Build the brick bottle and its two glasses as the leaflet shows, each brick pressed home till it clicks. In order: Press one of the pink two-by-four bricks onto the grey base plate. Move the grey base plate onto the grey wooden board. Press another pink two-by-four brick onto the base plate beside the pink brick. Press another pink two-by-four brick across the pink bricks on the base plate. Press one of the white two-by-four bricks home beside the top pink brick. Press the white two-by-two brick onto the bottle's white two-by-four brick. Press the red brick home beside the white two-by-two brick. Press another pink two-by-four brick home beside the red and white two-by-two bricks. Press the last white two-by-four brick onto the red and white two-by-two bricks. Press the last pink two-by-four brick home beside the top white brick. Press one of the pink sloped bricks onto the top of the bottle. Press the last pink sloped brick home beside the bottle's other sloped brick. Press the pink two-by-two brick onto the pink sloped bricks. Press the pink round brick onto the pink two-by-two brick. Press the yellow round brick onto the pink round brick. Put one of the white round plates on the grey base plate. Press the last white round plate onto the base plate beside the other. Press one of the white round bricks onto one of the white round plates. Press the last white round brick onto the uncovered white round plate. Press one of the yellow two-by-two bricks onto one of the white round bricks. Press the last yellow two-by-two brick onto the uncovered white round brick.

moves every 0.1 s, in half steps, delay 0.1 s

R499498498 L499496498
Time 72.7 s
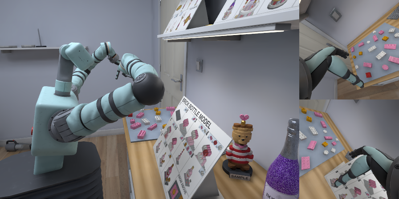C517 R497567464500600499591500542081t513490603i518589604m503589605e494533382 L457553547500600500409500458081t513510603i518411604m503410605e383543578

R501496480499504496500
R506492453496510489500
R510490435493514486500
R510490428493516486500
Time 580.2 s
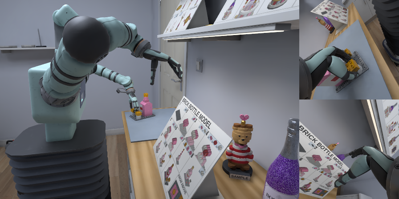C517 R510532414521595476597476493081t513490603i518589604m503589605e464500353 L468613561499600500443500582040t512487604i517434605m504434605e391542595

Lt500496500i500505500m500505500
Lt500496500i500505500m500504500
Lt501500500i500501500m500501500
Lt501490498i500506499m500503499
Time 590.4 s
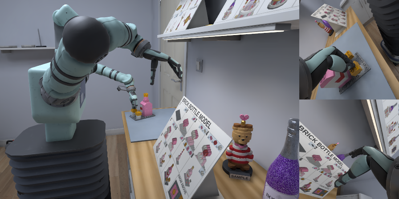C517 R510532414521595476597476492081t513490603i518589604m503589605e464500353 L468609561499600500448499585000t511459602i518463603m503461603e392541595

L496516501
L496516501t507470479i496522485m501512494
L497520503t506474483i497520488m501511495
L499520503t505478487i497517490m501509496
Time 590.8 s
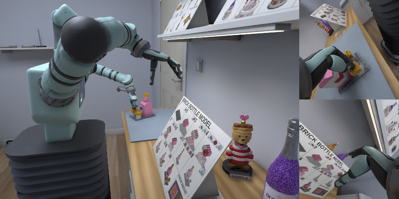C517 R510532414521595476597476492081t513490603i518589604m503589605e464500353 L468610561500600501448499585000t511459602i518463604m504461603e392542595

Lt504482490i498514492m501507497
Lt504486494i498510495m501505499
Lt503491497i499507497m501503500
Lt503493498i499505498m501501501
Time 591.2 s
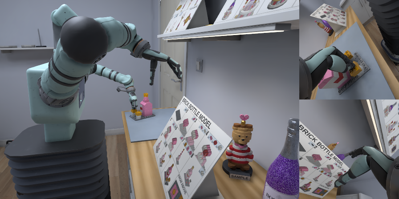C517 R510532414521595476597476492081t513490603i518589604m503589605e464500353 L468610561500600501448499585000t512461603i517463604m504463603e392542595

Lt502497499i500503499m500500501
hold
hold
Lt502497499i499502499
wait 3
L497520503
L497522503
hold
hold
L499514503
L499504503
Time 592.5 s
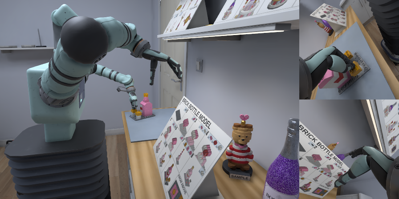C517 R510532414521595476597476492081t513490603i518589604m503589605e464500353 L468610561500600501448499585000t511461603i517463603m504463603e392542595

L497498503
L497490503
L498482501
L497480497t502499500i500499500m500498500
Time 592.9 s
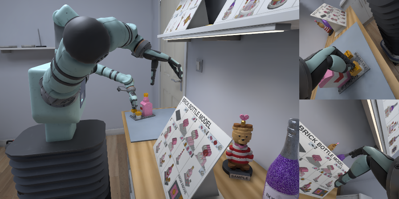C517 R511532414521595476597476493081t513490603i518589604m503589605e464500353 L468610562499600501448499585000t511462603i517463604m504462605e392541595

L497486497
Lt502498499
Lt502497499i500501499m500501499
Lt503496499i500502499
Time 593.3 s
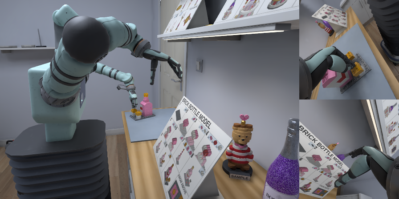C517 R510532414521595476597476492081t513490603i518589604m503589605e464500353 L468607562499600501448499585000t511461603i517462604m504460605e391539595

Lt503494498i499503499m500502499
L497494499t503495498i499502499m500501499
L489476500t502506502i500492502m500491502
L478456504t502530505i501469505m498470505
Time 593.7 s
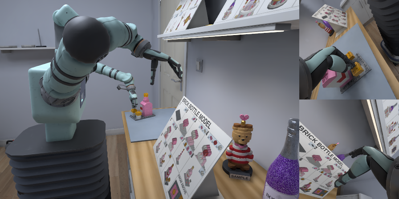C517 R511532414521595476597476493081t513490603i518589604m503589605e464500353 L468606562499600500448499585000t511460602i517462604m503459604e391536595

L474454509500488500500t501546502i503453501m498459502
L472466510500476500500t502544498i500461499m501463498
L472478512500472500500i499475496m502478497e507384466
L474482516500470500500t501512497m502489498
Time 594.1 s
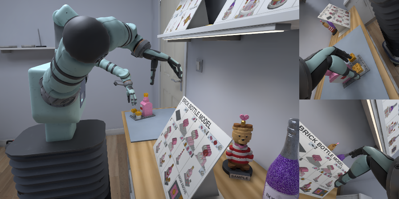C517 R510532414521595476597476493081t513490603i518589604m503589605e464500353 L462598564499600501438499579072t512503605i519419606m502418607e389514590

L475484520500468500500e491436469
L471486521500468500500
L470486517499468498500
L469486513500468500500
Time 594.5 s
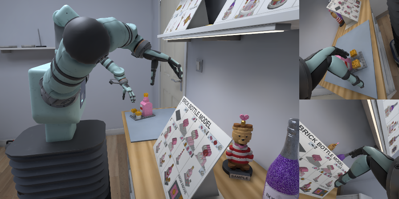C517 R511532414521595476597476492081t513490603i518589604m503589605e464500353 L458596568499600500423499564081t513511603i518411604m504411606e387504585

L469488513500468500500
L469488515500470500500
L472488516500470500500
L472488516500470500500
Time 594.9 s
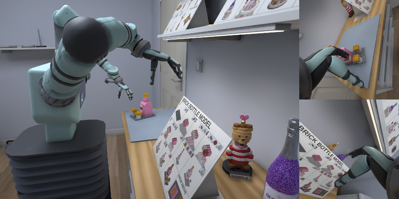C517 R510532414521595476597476492081t513490603i518589604m503589605e464500353 L451593572500600500408500540081t513511603i518411604m504411606e378498579

L470488517500468500500
L470490517500470500500
L475490513501476502500
L484492508501482502500
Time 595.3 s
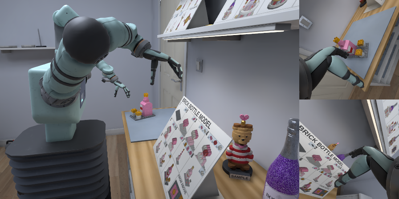C517 R510532414521595476597476492081t513490603i518589604m503589605e464500353 L445591576500600500402500518081t513511603i518411604m504411606e373494574

L491496503
L496498499500498500500
hold
hold
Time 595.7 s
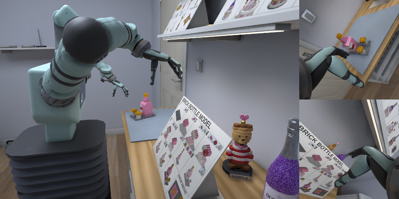C517 R511532414521595476597476492081t513490603i518589604m503589605e464500353 L444591577500600500401500512081t513511603i518411604m504411606e373493573

L497496499
hold
hold
hold
